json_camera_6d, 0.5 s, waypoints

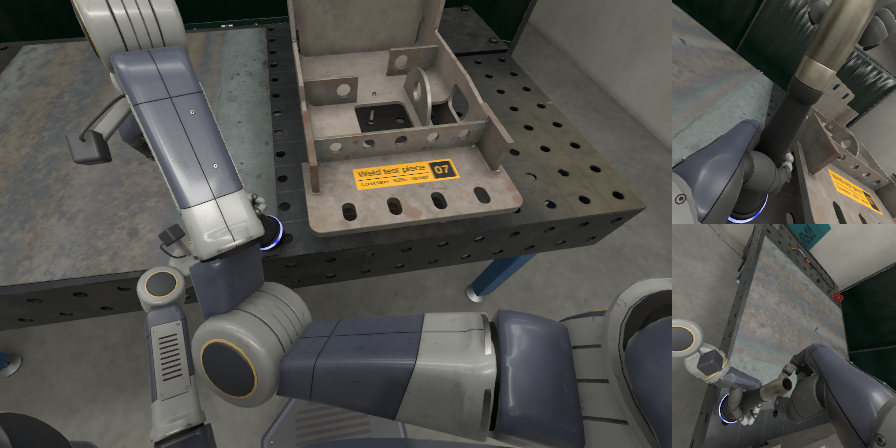R -230 -90 469, 23 40 89, -93 -18 32, 10, tips 14 30 124, 18 65 125, 7 45 62, -10 43 56, -22 42 51. L -155 -37 626, 86 -27 44, 48 73 -49, 0, tips 15 -43 120, 22 -52 123, 4 -49 117, -13 -67 119, -28 -85 110. Head -9 56. Camera 642, 0 -55 -83
{"right": {"position": [-0.230, -0.090, 0.469], "rotation": [-0.284, 0.901, -0.328, -0.930, -0.176, 0.323], "gripper": 0.010, "thumb": [0.014, 0.030, 0.124], "index": [0.018, 0.065, 0.125], "middle": [0.007, 0.045, 0.062], "ring": [-0.010, 0.043, 0.056], "little": [-0.022, 0.042, 0.051]}, "left": {"position": [-0.155, -0.037, 0.626], "rotation": [0.194, -0.629, -0.753, 0.479, 0.730, -0.487], "gripper": 0.000, "thumb": [0.015, -0.043, 0.120], "index": [0.022, -0.052, 0.123], "middle": [0.004, -0.049, 0.117], "ring": [-0.013, -0.067, 0.119], "little": [-0.028, -0.085, 0.110]}, "head": [-0.154, 0.982]}

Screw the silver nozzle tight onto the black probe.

{"right": {"position": [-0.231, -0.091, 0.470], "rotation": [-0.289, 0.900, -0.327, -0.928, -0.179, 0.326], "gripper": 0.000, "thumb": [0.026, 0.056, 0.114], "index": [0.019, 0.041, 0.116], "middle": [0.007, 0.045, 0.063], "ring": [-0.010, 0.042, 0.056], "little": [-0.022, 0.042, 0.051]}, "left": {"position": [-0.154, -0.038, 0.624], "rotation": [0.196, -0.629, -0.752, 0.479, 0.731, -0.486], "gripper": 0.000, "thumb": [0.018, -0.066, 0.110], "index": [0.019, -0.040, 0.117], "middle": [0.005, -0.044, 0.114], "ring": [-0.011, -0.064, 0.119], "little": [-0.028, -0.084, 0.110]}, "head": [-0.154, 0.982]}
